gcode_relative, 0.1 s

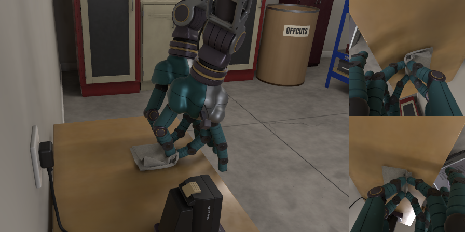R 692 171 900, 0 30 -95, -60 -77 -24, 0, tips 0 -17 233, 37 132 228, 0 11 235, -37 132 228. L 633 231 901, 30 -1 -95, 77 58 24, 1, tips 0 15 232, 37 -133 228, 0 -14 234, -37 -132 228. Camera 271 975 1389, 41 -81 -42, -88 -46 4

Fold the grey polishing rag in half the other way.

T1 G91 G1 X0.0 Y0.0 Z0.0 A0.0 B0.0 C0.0 S35.1
T1 M100 (thumb) 0.0 -5.7 -0.3
T1 M100 (index) 0.0 3.8 -2.8
T1 M100 (middle) 0.0 6.6 0.0
T1 M100 (ring) 0.0 4.1 -2.8
T2 G91 G1 X0.0 Y0.0 Z0.0 A0.0 B0.0 C0.0 S35.1
T2 M100 (thumb) 0.0 6.0 -0.1
T2 M100 (index) 0.0 -4.4 -3.6
T2 M100 (middle) 0.0 -5.6 0.4
T2 M100 (ring) 0.0 -4.1 -2.8
